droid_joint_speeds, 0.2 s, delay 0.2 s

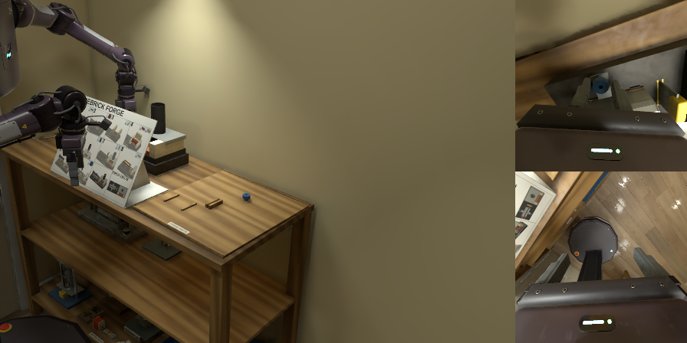R joints -22 8 -24 133 -6 -109 30, 288 -107 187, 0 0 -100, 0 -100 0, 110. L joints 64 69 -101 55 -54 12 99, 401 606 78, 0 0 -100, 31 -95 0, 36. Torso joints 928. Base. Camera 488 -1410 776, 21 89 -41, 98 -21 6

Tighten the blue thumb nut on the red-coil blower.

[0.00, 0.00, 0.00, 0.00, 0.00, 0.00, 0.00, 0.00, -0.30, -0.01, 0.49, -0.08, -0.13, -0.10, 1.72, 1.00, 0.000, 0.000, 0.000, 0.00]
